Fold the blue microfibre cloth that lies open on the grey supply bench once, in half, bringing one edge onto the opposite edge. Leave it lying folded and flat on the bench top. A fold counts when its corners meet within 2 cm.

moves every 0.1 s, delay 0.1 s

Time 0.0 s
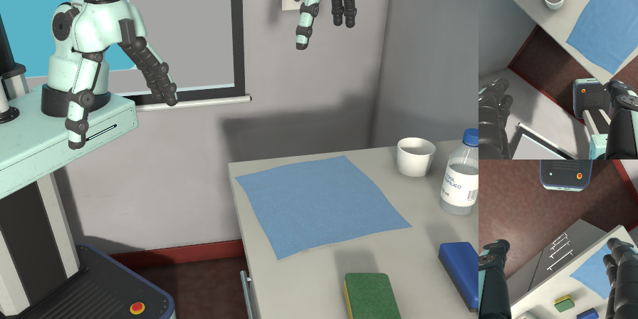C532 R452579418500600500561500579152t500408677i515590678m485590678e364492419 L543571496500600500439500421152t500592677i515409678m485409678e464503535

hold
R506501501500498500500t500504500i500497500m500497500 L501501495500498500500t500496500i500504500m500504500
R515502504500495500500t500507500i500493500m500493500 L504503486500495500500t500493500i500508500m500508500
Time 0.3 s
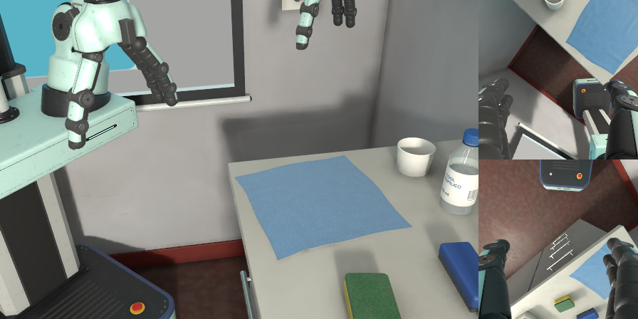C532 R452579418500600500561500579152t500408677i515590678m485590678e364492419 L543571495500600500439500420152t500592677i515409678m485409678e464503535

R522504505500492500500t500510500i500490500m500490500 L507506479500492500500t500490500i500510500m500510500
R526506506500491500500t500510500i500490500m500490500 L508507476500491500500t500490500i500510500m500510500
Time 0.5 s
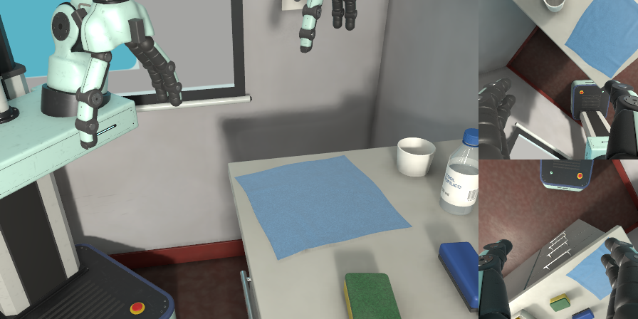C532 R456579419500600500557500582148t500414677i515585679m485585679e367493419 L544572492500600500443500418148t500586677i515416678m485416678e465504533

R528507507500490500500t500509500i500490500m500490500 L508508474500490500500t500491500i500510500m500510500
R530508508500489500500t500507499i500490499m500490499 L508510472500489500500t500493500i500510500m500510500
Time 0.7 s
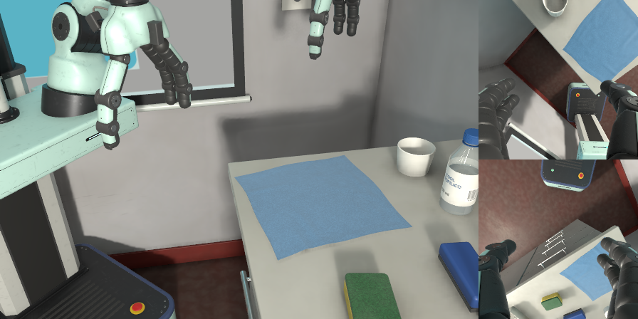C532 R462581420500600500551500586135t500420677i515578679m485578679e373495419 L546573486500600500449500414135t500580677i515422678m485422678e467506529

R532510508500488499500t500506499i500490499m500490499 L509513471500489500500t500494500i500511500m500511500
R533512508500488499500t500506500i500490500m500490500 L509515470500488500500t500494500i500511500m500511500
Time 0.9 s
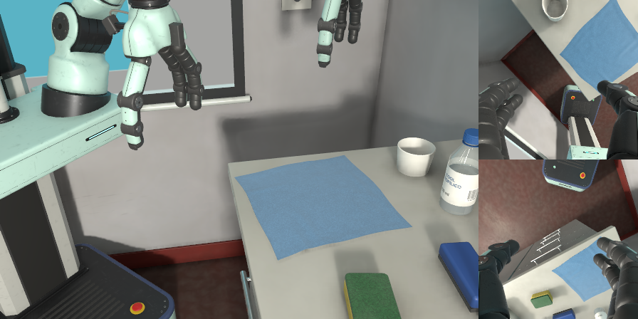C532 R468583422499600500543500590124t500425677i515571678m485571678e379498419 L548576480499600500457500410124t500575677i515428678m485428678e469510524

R533514507500488499500t500507500i500490500m500490500 L509516470500487499500t500493500i500511500m500511500
R532515507500487500500t500508500i500489500m500489500 L509518470500487499500t500493500i500511500m500511500
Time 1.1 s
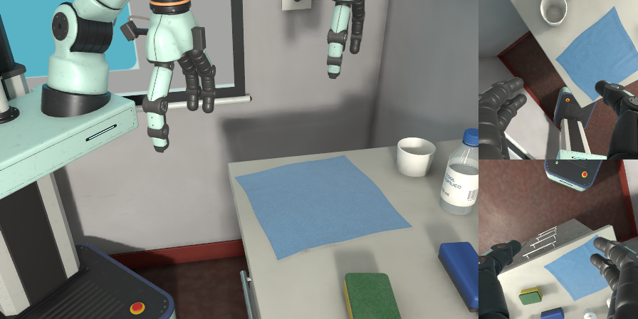C532 R476585423500600500535500594115t500428677i515566678m485566678e386503420 L550579474499600500466500406113t500572677i515435678m485435678e472514518

R531516508500487499500t500508500i500488500m500488500 L509520470500488500500t500492500i500511500m500511500
R531517508500487499500t500508500i500490500m500490500 L509522471500487500500t500492500i500510500m500510500
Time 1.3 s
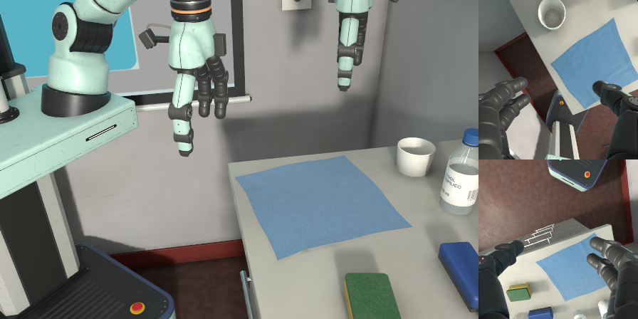C532 R483589424499600500525500597103t500433677i515559678m485559678e393508421 L551583467500600500475500403103t500567677i515442678m485442678e474519512

R530518507500487499500t500508500i500495500m500495500 L509523473499487499500t500491500i500505500m500505500
R528519507500487499500t500509500i500497500m500497500 L508523475499487498500t500491500i500503500m500503500
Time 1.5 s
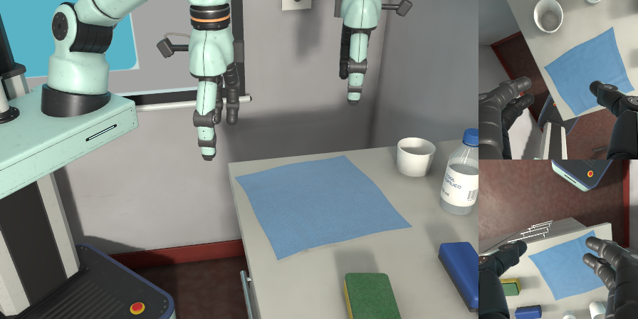C532 R489593426499600500516500599092t500438677i515553678m485553678e400513423 L553588461499600501485500401092t500562677i515448678m485448678e477526507

R525519506500487499500t500509500i500498500m500498500 L507523477498487497500t500491500
R523519505500487499500t500501500i500495500m500495500 L506524479498488497500t500499500i500504500m500504500
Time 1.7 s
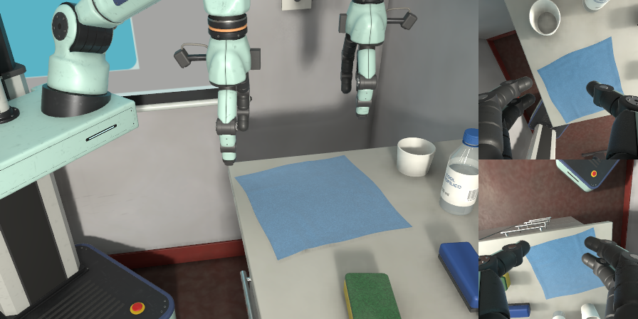C532 R495597428499600501506499600086t500443677i515552678m485552678e406519425 L555593455501600500495500400085t500557677i515449678m485449678e478532502

R520519504499488499500t500510499i500488499m500488499 L505523482498488498500t500490499i500511499m500511499
R517519504499489499500t500502500i500500501m500500501 L505523484498488498500t500499500i500500499m500500499
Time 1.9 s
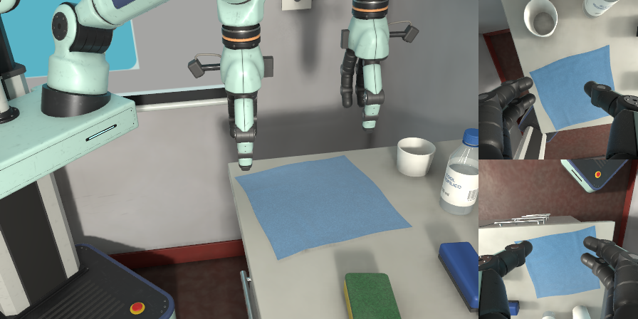C532 R500601428500600500496499600081t500446677i515549678m485549678e411525426 L556599451503600499504499400081t500555677i515451678m485451678e479535500

R514518504500489499500i500503500m500503500 L504522486498489498500t500496500i500501500m500501500
R512517503500490500500 L503520489498490499500t500502500i500494500m500494500
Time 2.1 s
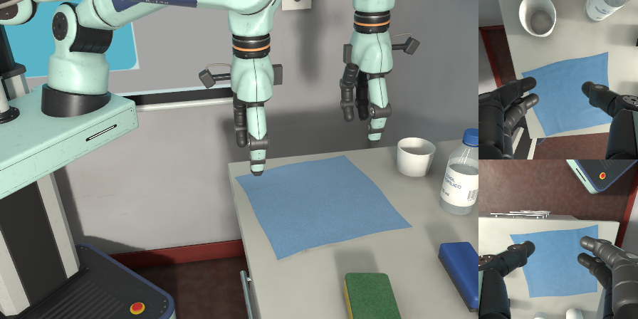C532 R504605429500600500488500599074t500450676i515546678m485546678e414529428 L557604448504600498513497401074t500551677i515454678m485454678e479538498

R510516502500491500500 L503518491498491499500
R508514502500491499500 L503517494499492499500
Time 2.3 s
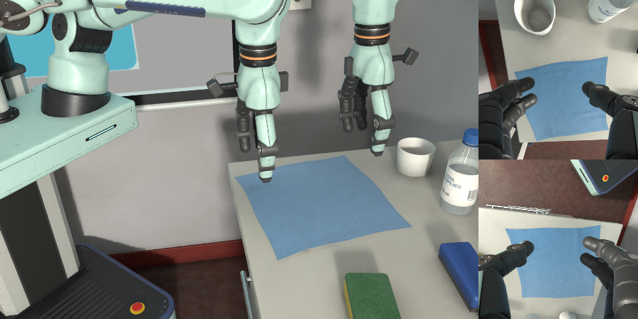C532 R506609430499600500480500598078t500449677i515549678m485549678e417534429 L557608446505600497520496402077t500551677i515452678m485452678e480540497

R504509501500494499500 L501512496499495499500
L500504498
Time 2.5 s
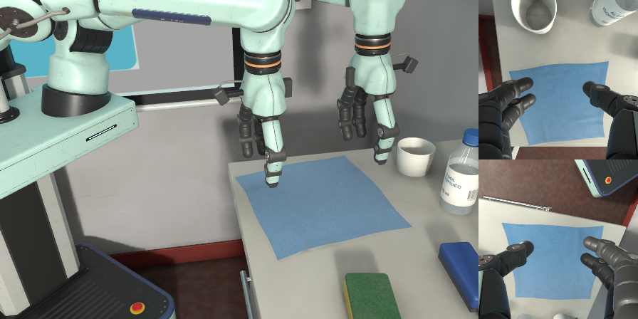C532 R508612430500600500474500597079t500448677i515550678m485550678e419536430 L558612444505600497526495403079t500552677i515450678m485450678e480542496

hold
L500499500500500500500
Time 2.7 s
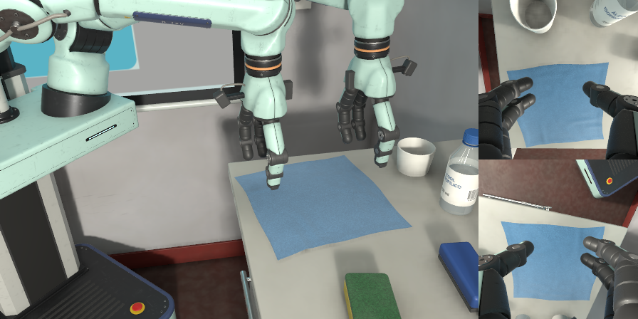C532 R508612430500600500473500596079t500448677i515550678m485550678e419537429 L558612444506600496526495404079t500552677i515450678m485450678e480541496

R500500500
hold
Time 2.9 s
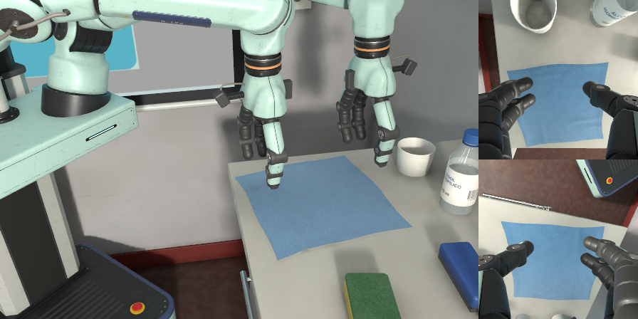C532 R508612430500600500473500596079t500448677i515550678m485550678e419537429 L558612444506600496526495404079t500552677i515450678m485450678e480541496

L500500500i500500501m500500501
R501505499t500504500i500496500m500496500 L501505500t500496500i500504501m500504501
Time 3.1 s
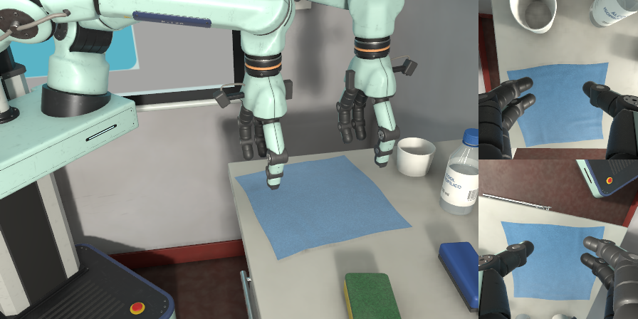C532 R508612430500600500473500596079t500448677i515550678m485550678e419537429 L558612444506600496526495404079t500552677i515450678m485450678e480542496

R502513498500499500500t500507500i500493500m500493500 L502513499501499500500t500493500i500508500m500508500
R503522497t500510500i500490500m500490500 L503522498502499501500t500490500i500511500m500511500
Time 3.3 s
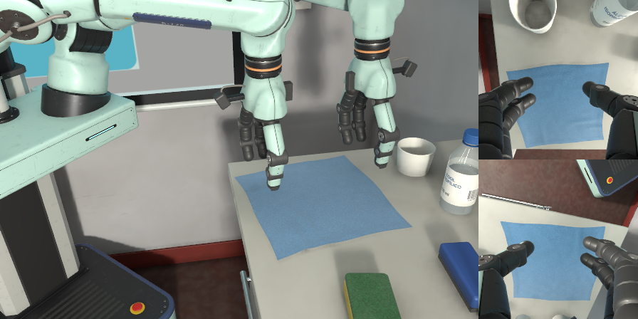C532 R508614430500600500473500596076t500450677i515548678m485548678e419537429 L558613444506600496526495404076t500550677i515451678m485451678e480542496

R503529496500499500500t500511500i500489500m500489500 L504529498502499501500t500489500i500511500m500511500
R502530497t500511500i500489500m500489500 L503530499501499501500t500488500i500511500m500511500
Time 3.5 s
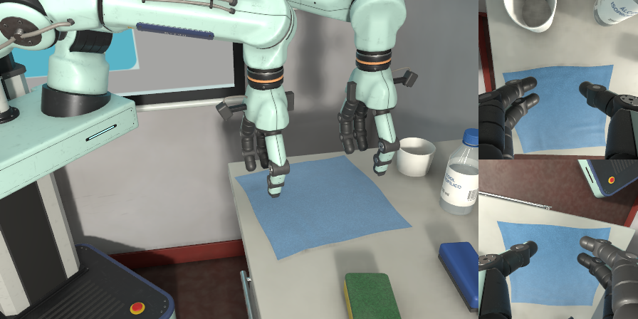C532 R509619429500600500473500596064t500456677i515542678m485542678e420540429 L559619443505600498527497404063t500544677i515458678m485458678e481546494

R501527498500499500500t500507498i500494499m500494499 L502527500501499501500t500495499i500504499m500504499
R501521500t500501500i500499500m500499500 L501521500t500487497i500511498m500511498
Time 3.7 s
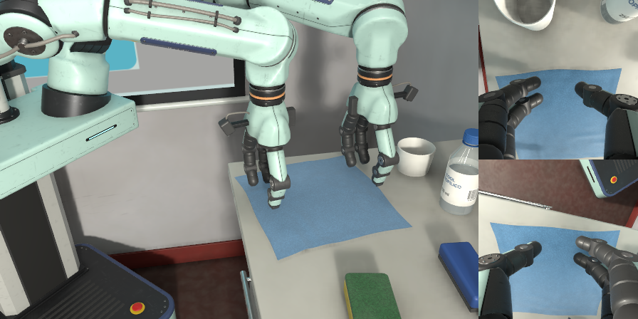C532 R509625428500600500472500596051t500463677i515536678m485536678e421543428 L559625443504600499528498404050t500537677i515464678m485464678e482551493

R500516499t500502500i500498500m500498500 L501517499501500500500t500498500i500502500m500502500
R500512500t500505500i500496500m500496500 L501513499501499500500t500493499i500505499m500505499
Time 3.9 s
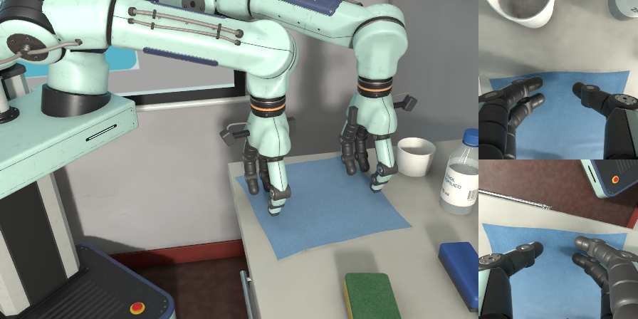C532 R509630428499600500472500596049t500464676i515535678m485535678e422545427 L560630443504600500528499404041t500532675i515468677m485468677e483554492

R500509500t500516496i500488497m500488497 L500510500t500503501i500498501m500498501
R500506500t500501500i500499500m500499500 L500508500
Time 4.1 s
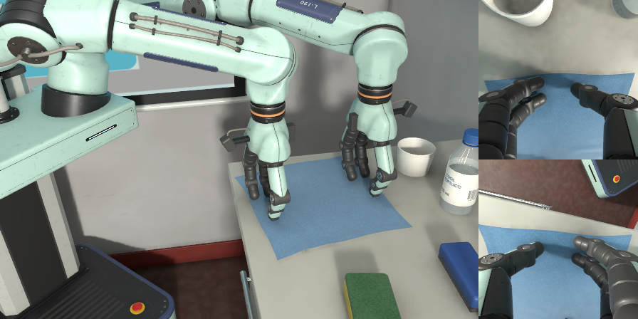C532 R509632428500600500471500596043t500467676i515533678m485533678e422546427 L560632443503600501529500404038t500531676i515469677m485469677e483557492

R500505500t500496501i500502501m500502501 L500507500
R500504500500499500500i500506502 L500506500t500502501m500497502
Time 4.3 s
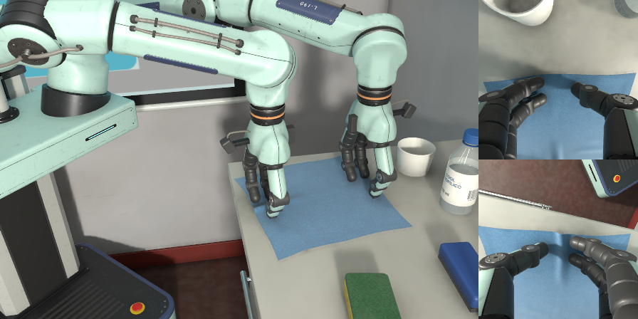C532 R509633428500600500472500596033t500472675i515528676m485528676e422546427 L560633443504600501529500404040t500532676i515469677m485470677e483557492

Rt500494502i500506502m500505502 L500505500500500501500t500502501i500498501m500496502
Rt500494502i500506502 Lt500502501
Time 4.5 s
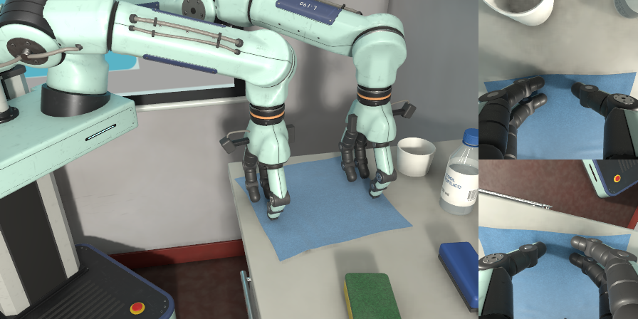C532 R509633428500600500471500596038t500469675i515529677m485530677e422546427 L560633443504600501529500404040t500533676i515469678m485470677e483557491

R500504500t500494502i500506502m500505502 Li500498501m500495502
Rt500493502i500506502m500505502 L500504500t500503501i500497501
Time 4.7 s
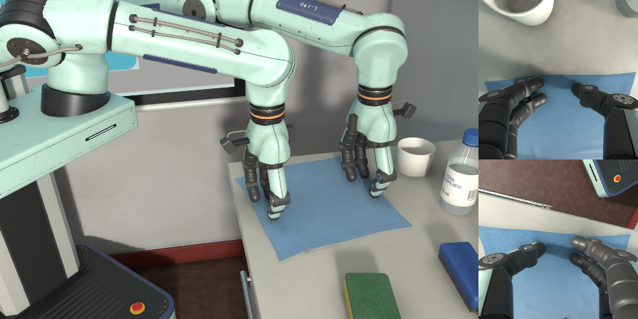C532 R509633428500600500471500596040t500468676i515530677m485531678e422546427 L560633443503600501529500404040t500533676i515469678m485470677e483558491

Ri500506502m500505501 Lm500494503
Rt500494501i500507502m500506501 Lm500494502
Rt500494501 Lm500493502
Rt500496501i500505502m500504501 L501505500t500499500i500499500m500496502
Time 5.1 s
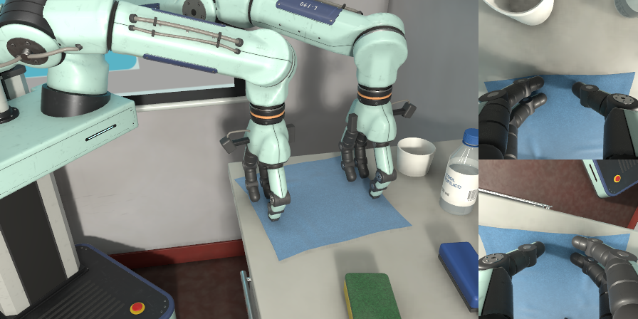C532 R509632428500600500471500596042t500467677i515531678m485532678e422546427 L560632443503600501529500404043t500534677i515468678m485469678e483558491

Rt500504500i500498500m500497500 Lt500495500i500504500m500503501
Rt500505500i500495500m500495500 L501505500t500494500i500505500m500504501
